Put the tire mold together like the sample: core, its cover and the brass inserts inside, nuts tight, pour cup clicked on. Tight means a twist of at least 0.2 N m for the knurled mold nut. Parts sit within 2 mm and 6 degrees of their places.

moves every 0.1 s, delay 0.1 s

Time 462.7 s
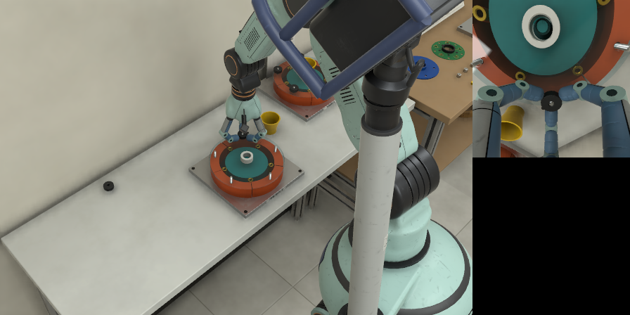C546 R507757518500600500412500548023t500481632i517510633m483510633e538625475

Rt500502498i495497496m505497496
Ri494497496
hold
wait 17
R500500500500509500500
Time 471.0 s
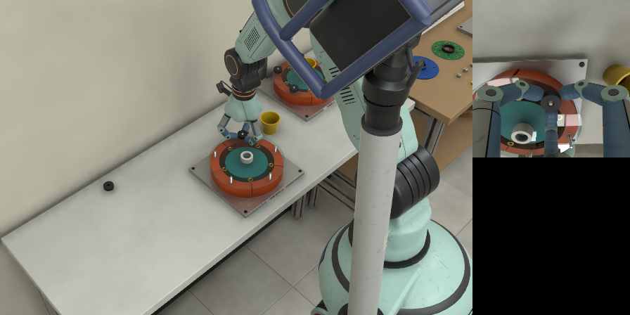C546 R507757518500600500598500519025t500479633i519511633m484509633e538625475

R499501501t500504498m504497496
Rt500501499i494497497m502499498
Rt500501499m504498498
R500500500t500502499i493496497
Ri493496496m505497497
Ri494497497m505498498
Rt500501500i495498498m503499499
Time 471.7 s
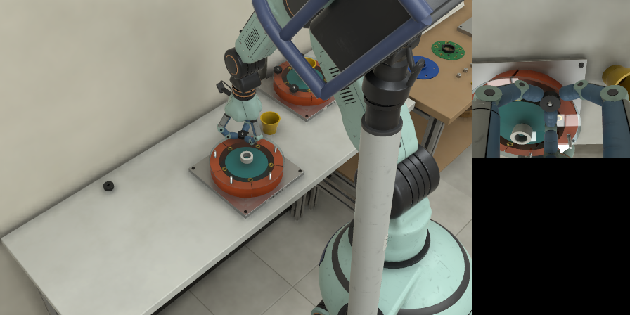C546 R507757518500600500598500519024t500480632i518510633m483509632e538626475

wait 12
R500500500500502500500
R500500500500506500500
R500500499500509500500
R500500499500510500500
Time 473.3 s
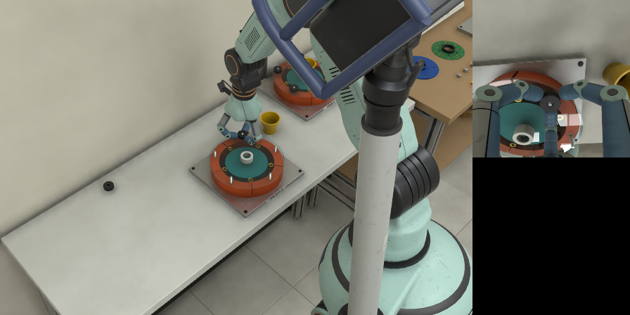C546 R507757518500600500599500514024t500480632i518509633m483509632e538626475

R500500500500511500500t500501499i494498497m503498498
R500500500500511500500t500502499m504497498
R500500499499511500500i492498496m504496497
R500500500499510500500t500503498i491498495m505496496
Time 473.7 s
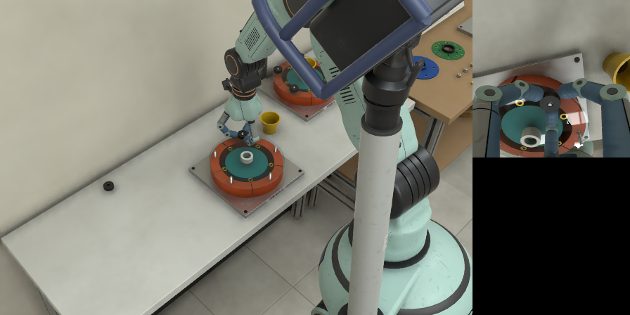C546 R507757519500600500600500498024t500480632i520507633m484510632e538625475

R500500500500510500500i490498495m505495496
R500500500500511500500t500504498i489498495m506494496
R500500499500511500500i489499495
R500500500500511500500
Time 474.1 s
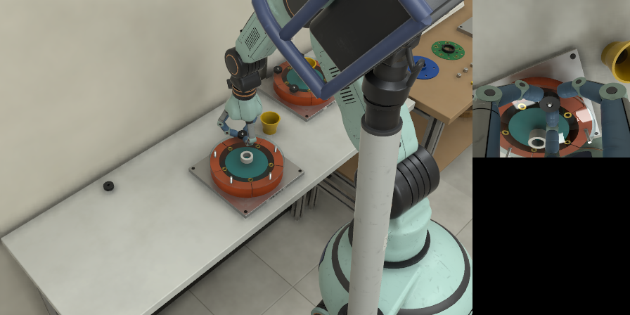C546 R507757519499600500598501483024t500480632i520505633m484511632e538626475

R500500500500511500500m505493496
R500500500500510500500m505492496
R500500500500510500500
R500500500500511500500
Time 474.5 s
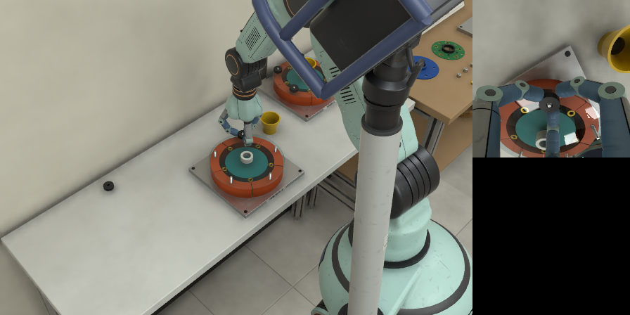C546 R507757519499600500595501468023t500481631i520503633m485512632e538626475

R500500499500511500500
R500500500500511500500i494501498m504491496
R500500501500509500500i495500498
hold
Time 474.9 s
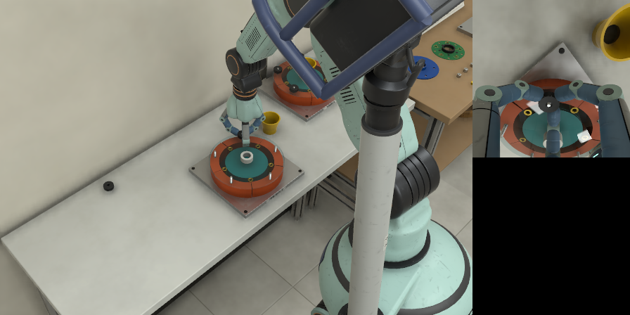C546 R508757519499600500589501454020t500480632i515505631m486512632e539625475

Ri496500498m502490496
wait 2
R500500500t500503498i498500499m502496498
Rt500501500i499500500m501500500
Rt500498500i502501500m498501500
Rt500496500i503502500m496501500
Rt500496500i503502500m496501500
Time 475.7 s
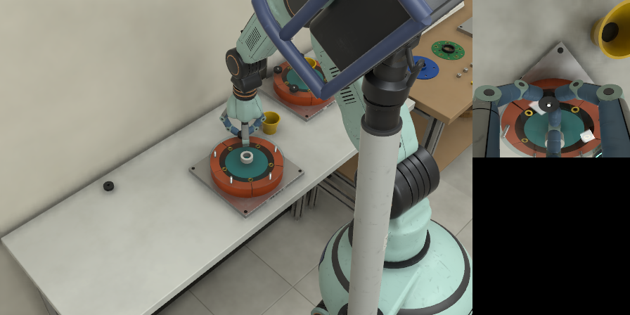C546 R508757519499600500588501452022t500479632i516505631m486514632e539625475

hold
Rt500499500i503503500m497500500
Rt500501500i503504500m497499500
Rt500501500i502504501m498498500
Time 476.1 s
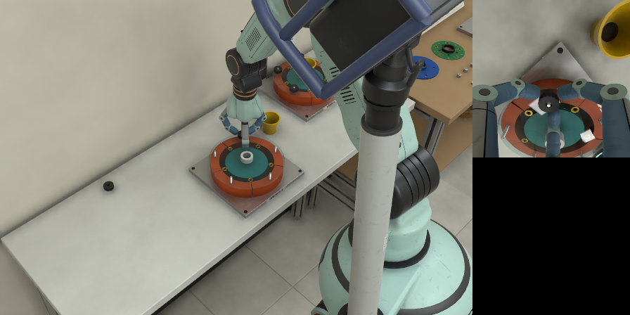C546 R508757519499600500588501452029t500475632i519507631m482514632e539625475

hold
Rm499499500
hold
Ri500501500
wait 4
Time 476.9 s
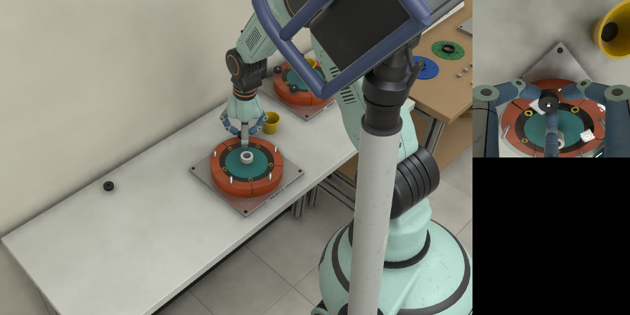C546 R508757519499600500588501452032t500476632i521512632m479512632e539625475

R500500500500493500500
R500500499500480500500
R500500499500472500500
R500500499500469500500
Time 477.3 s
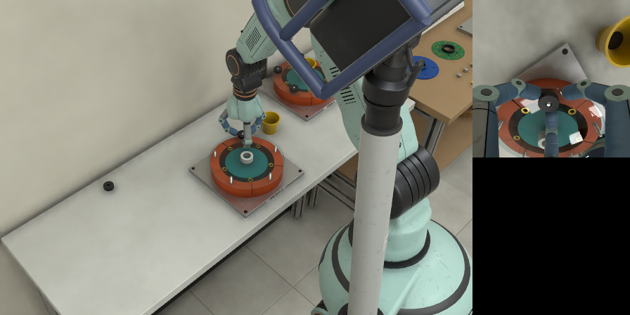C546 R508757518499600500593501464032t500476632i521512632m479512632e539625475

R500500499500469500500
R500500499500469500500
R500500499500469500500
R500500499500470500500
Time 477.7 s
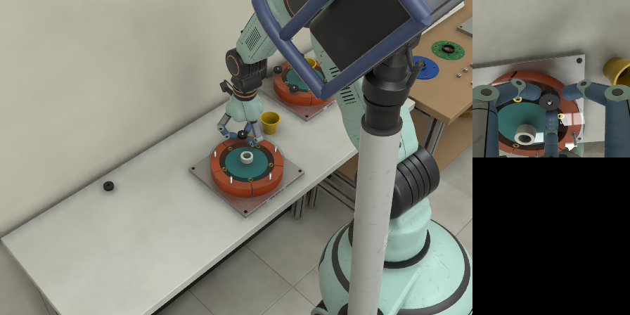C546 R508757518499600500599501516032t500476632i521512632m479512632e539625475

R500500500500469500500
R500500500500469500500
R500500500500469500500
R500500499500469500500
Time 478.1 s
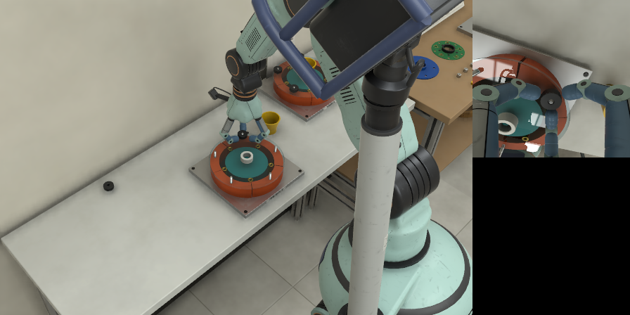C546 R508757518500600500581500558032t500476632i521512632m479512632e539625475

R500500499500470500500
R500500500500470500500
R500500500500469500500
R499500500500469500500
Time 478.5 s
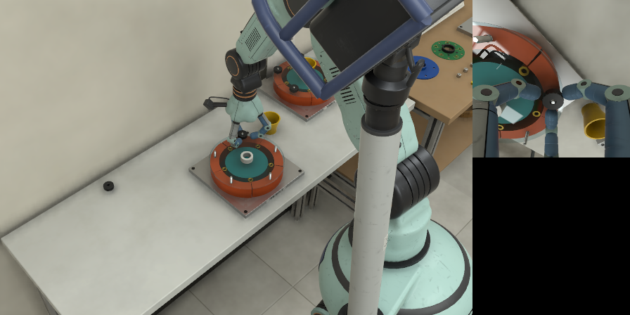C546 R508757518500600500546500589032t500476632i521512632m479512632e538625474

R499500500500470500500
R500500500500469500500
R500500500500469500500
R500500501500469500500
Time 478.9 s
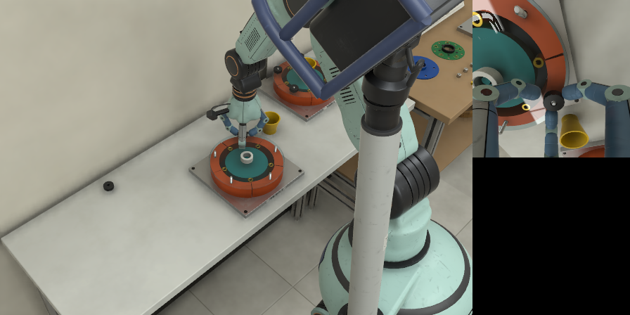C546 R507757518500600500502500600032t500476632i521512632m479512632e538625474

R500500501500469500500
R500500500500470500500
R500500500500470500500
R500500500500469500500
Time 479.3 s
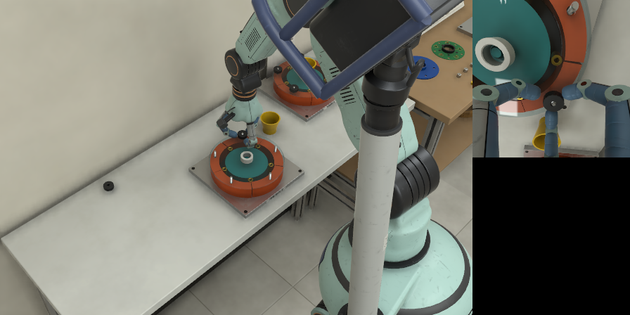C546 R507757518500600500457500590032t500476632i521512632m479512632e538625475

R500500500500469500500
R499500499500470500500
R499500499500469500500
R500500500500476500500
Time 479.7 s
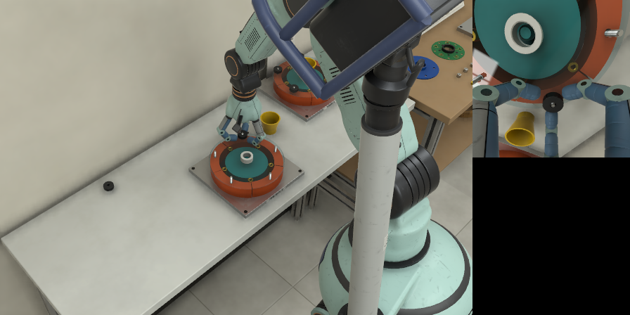C546 R507757518500600500421500562032t500476632i521512632m479512632e538625474

R501500501500488500500
hold
hold
hold
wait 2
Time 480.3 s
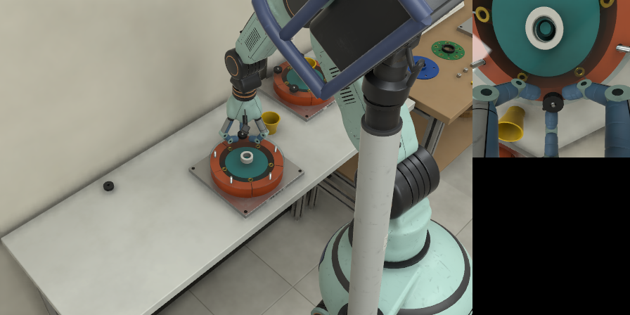C546 R507757518500600500412500548032t500476632i521512632m479512632e538625475

hold
Rt500505500i496498500m504497500
hold
Ri496498500
Rt500503500i496497500m499500500
Rt500503500i501500500m499501500
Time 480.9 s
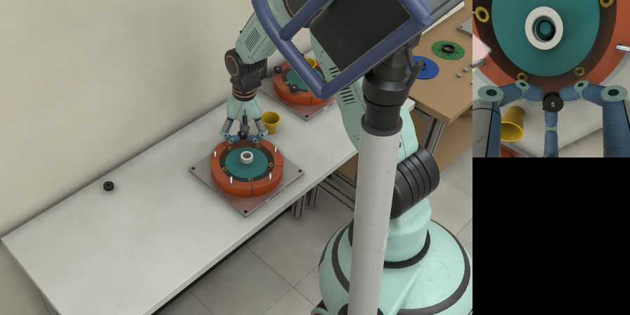C546 R507757518500600500412500548024t500481632i517510632m482510632e538625475

hold
Rt500503500
Rt500503500
Rt500499500
Rt500500499i497498498m503498498
Rt500502498i494496497m506496497
Rt500505497i492496496m508495496
Rt500504498
hold
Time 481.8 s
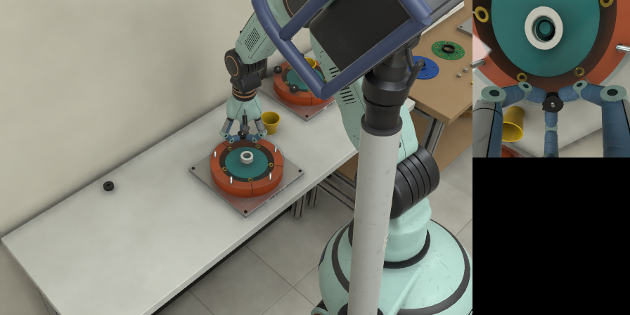C546 R507757518500600500412500548019t500485632i516509632m483510632e538625475

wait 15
R500500499500509500500
R500500499500525500500
R500500500500536500500
R500500500500540500500
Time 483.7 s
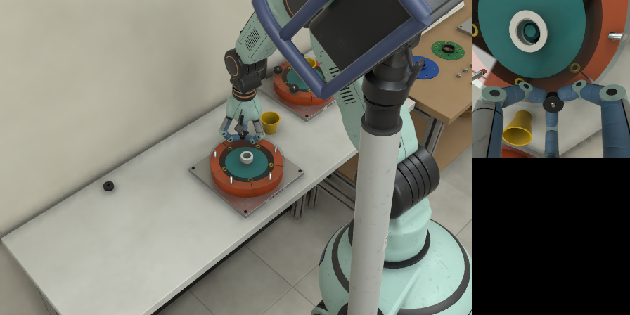C546 R507757518500600500426500567020t500485632i517508632m484511632e538625475

R500500500500540500500
R500500501500540500500t500503498i492503497m503493497
R500500501500540500500i491504497m503491496
R500500500500540501500i490506497m502490496
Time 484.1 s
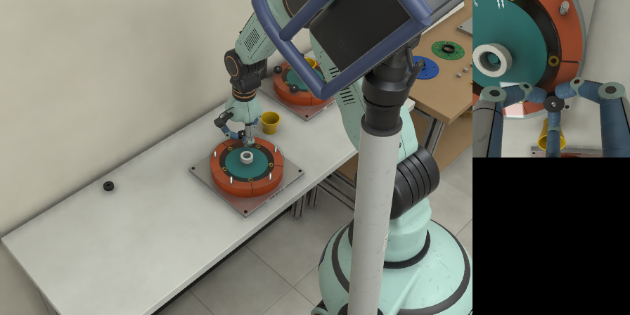C546 R507757517500600500470500595020t500485632i519503631m486513632e538625475

R500500500500540501500i489505497m503493497
R501500501500540500500
R500500501500540500500m505495497
R500500500500540500500i488505496m505496497
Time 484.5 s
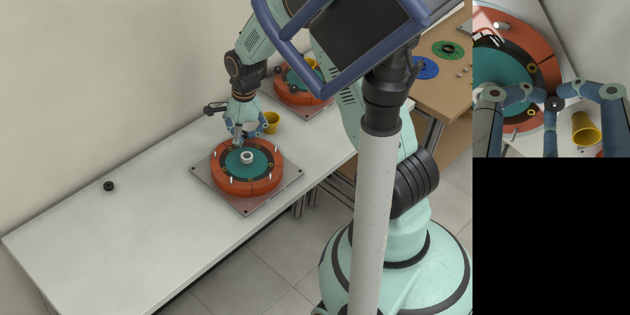C546 R507757517500600500536500593020t500485631i519506632m483508631e538625474

R501500500500485500500
Rt500503499i489502496
Ri491499496m506499498
Ri492496496m506501498
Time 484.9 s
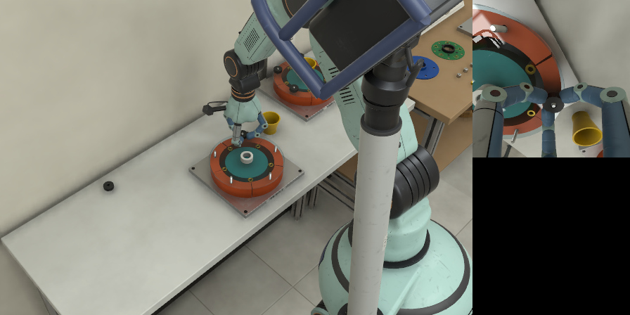C546 R506757517499600500531500595018t500486631i515512632m483505631e538625474

Rm507501498
R500500500500500500500t500501499i496498498m503500499
Rt500500499i499500500m500499500
Rt500498500i501502500m498500500
Rt500496500i503503499m497502499
Rt500492501i505502500m496504500
Rt500492501i504500500m498504500
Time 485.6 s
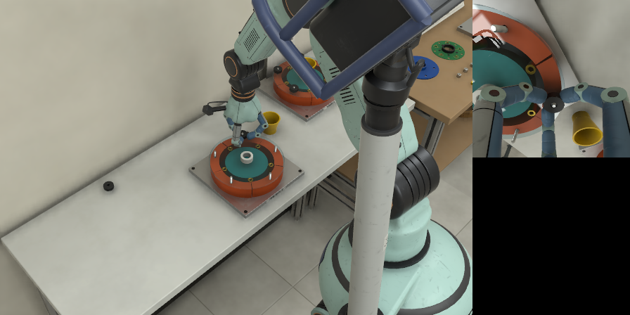C546 R506757517500600500531500595020t500485631i516512632m482505632e538625474

Ri503499501m499504501
Rm500503501
hold
Rt500499501
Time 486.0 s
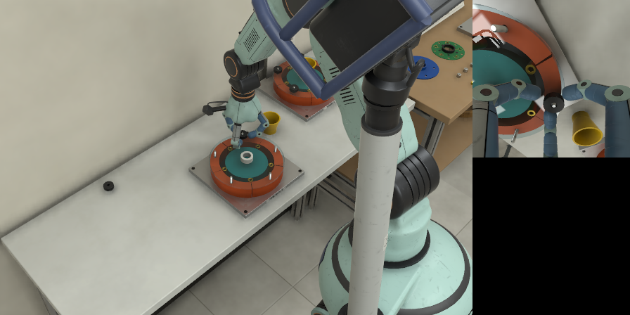C546 R506757517499600500531500595032t500476632i520513632m479511632e538625474

hold
hold
Rm500501500
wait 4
R500500500500493500500
R501500501500481500500
R501500501500472500500
R500501501500469500500
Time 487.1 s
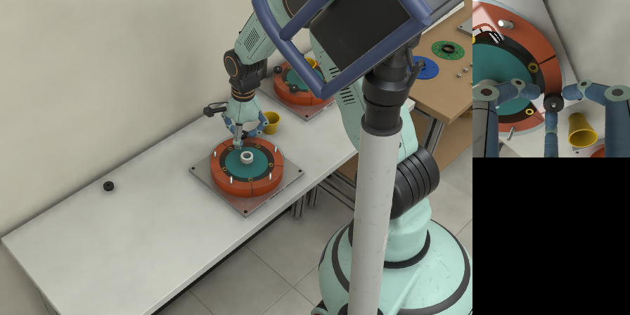C546 R507757517499600500518500598032t500476633i521513633m479512632e538625474

R500501501500469500500
R500500501500469500500
R500500500500476500500i501499500
R500500500500489500500
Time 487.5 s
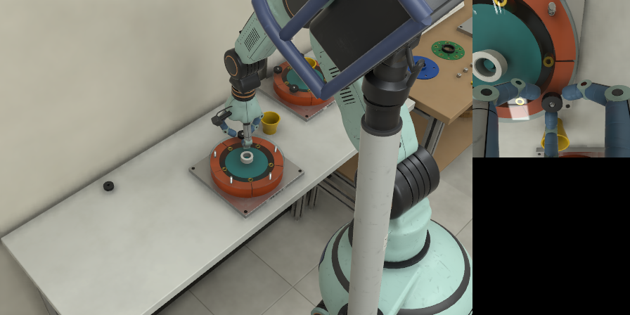C546 R507757518499600500472500596032t500476633i520513632m479512632e538625475

hold
hold
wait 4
Rt500505500i496498500m504498500
hold
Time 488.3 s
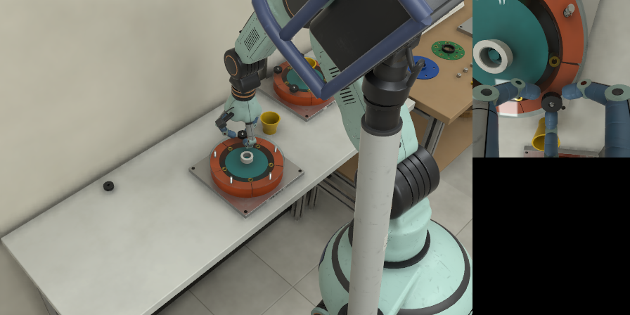C546 R507757518499600500463500593032t500476633i521512633m479512632e538625475

Rt500505500i496498500m504498500
Rt500504500i495498500m499500500
R499501500t500503500i496498500m499500500
Rt500503500i499500500
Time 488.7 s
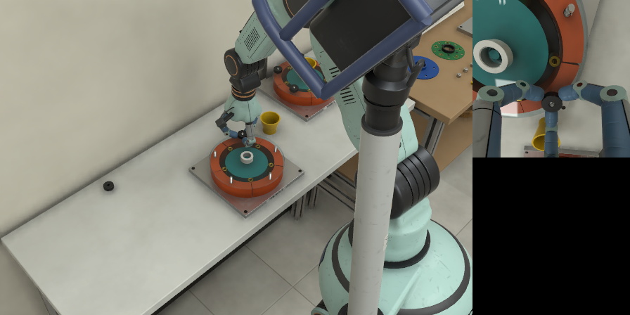C546 R507757518499600500463500593023t500481633i517510633m482511633e538625475

Rt500500499i499499499m501499499
R500500500t500501498i496498497m505497498
Rt500503497i493496496m507496496
Rt500503498i495497497m505497497
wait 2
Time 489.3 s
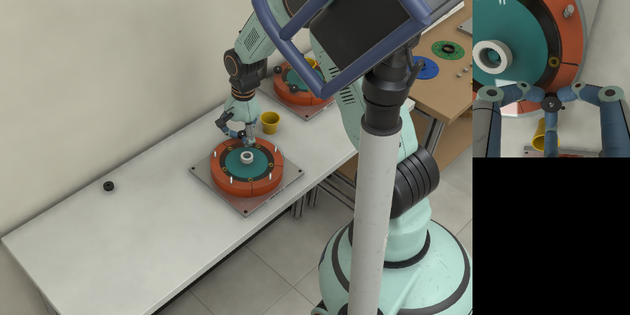C546 R506757518499600500463500593021t500482632i515509632m483510632e538626475

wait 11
R500500500500502500500
R500500500500506500500
R500500500500510500500
R500499500500511500500
R500499500500511500500
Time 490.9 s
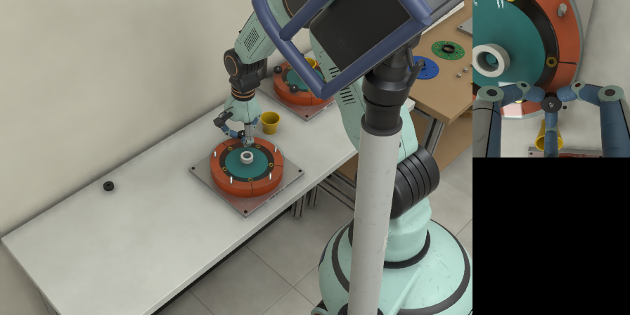C546 R506757518499600500470500596021t500482632i516508632m483510632e538626475

R500500500500511500500m504497498
R501500500500511500500i494500497
R501500500500511500500
R500500500500511500500i493500497m504495498
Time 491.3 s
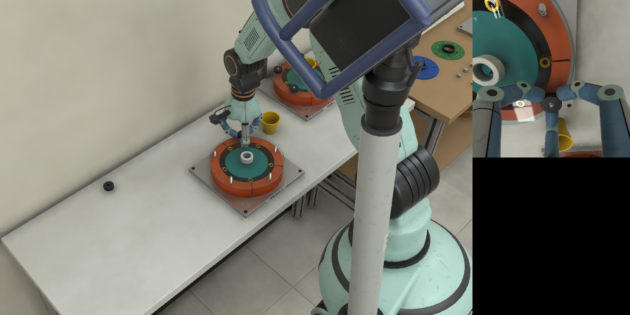C546 R506757518499600500487500599021t500482632i516507632m484511632e538626475

R500500500500511500500t500503498i492500496m504494497
R501500500500510500500t500504498i491499496m505494496
R500500499500511500500i491500496
R500499500500511500500m504494497
